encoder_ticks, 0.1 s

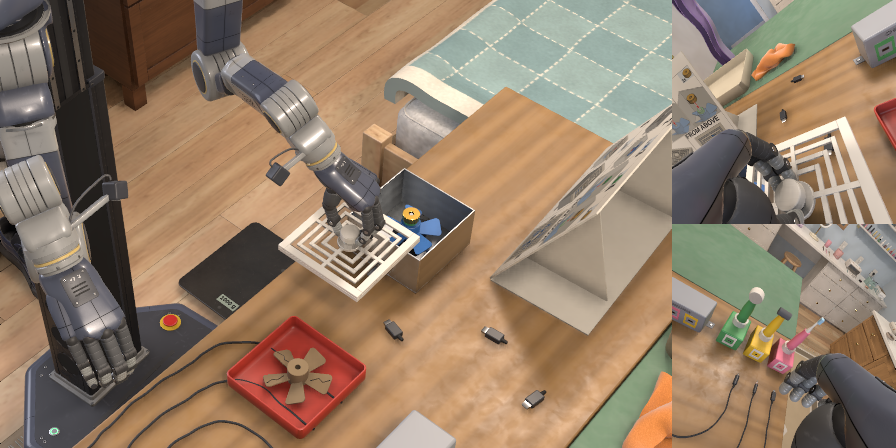R joints 33 23 7 124 13 -112 -14, 386 -356 303, 0 0 -100, 96 -29 0, 62, tips 14 8 125, 21 85 125, 4 86 125, -12 86 122, -28 88 109. L joints 6 3 -34 108 -22 -81 37, 437 123 141, 0 0 -100, -98 -20 0, 23, tips 15 -27 124, 24 -67 125, 6 -65 125, -10 -43 56, -22 -41 51. Torso joints 703. Base. Camera 1098 -906 1465, -38 57 -73, 82 58 2
2420,2306,2132,3459,2195,774,1884,62,14,8,125,21,85,125,4,86,125,-12,86,122,-28,88,109,2119,2084,1665,3276,1798,1123,2465,23,15,-27,124,24,-67,125,6,-65,125,-10,-43,56,-22,-41,51,703,0,0,2048

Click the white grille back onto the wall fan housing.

2420,2306,2132,3459,2196,773,1884,62,15,8,125,21,86,125,4,86,125,-12,86,122,-28,88,109,2187,2060,1732,3300,1863,1170,2337,9,17,-51,116,22,-54,122,6,-55,121,-10,-42,56,-21,-41,51,703,0,0,2048
